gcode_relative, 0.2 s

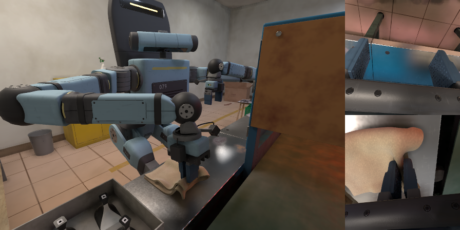R 573 -401 790, 10 0 -100, 100 1 10, 8. L 361 80 879, 0 0 -100, 0 100 0, 94. Camera 794 -700 1060, -65 70 -29, 73 68 -1

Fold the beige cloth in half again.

T1 G91 G1 X-12.0 Y-0.2 Z15.1 A0.1 B-8.1 C-0.3 S4.7
